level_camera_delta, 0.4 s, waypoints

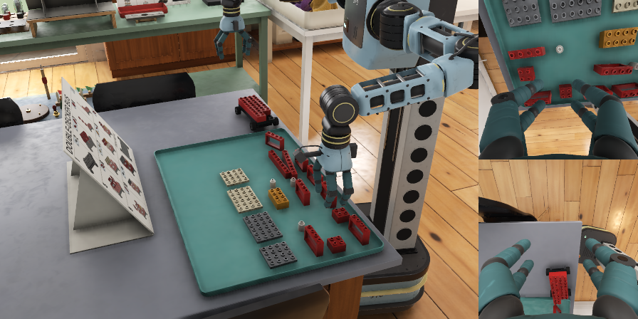R -39 589 1702, 0 100 0, 95 0 30, 80, tips 19 -48 131, 19 48 131, -19 48 131, -19 -48 131. L 188 649 901, 0 100 1, -20 -2 98, 41, tips 19 28 131, 19 -29 131, -19 -28 131, -19 28 131. Base. Camera 1510, -2 52 85, 100 3 0

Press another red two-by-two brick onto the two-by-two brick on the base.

R500500500501501500501t500499500i500501500m500500500r500499500 L522524430499491499501t500501500i500499500m500500500r500501500 B500500500
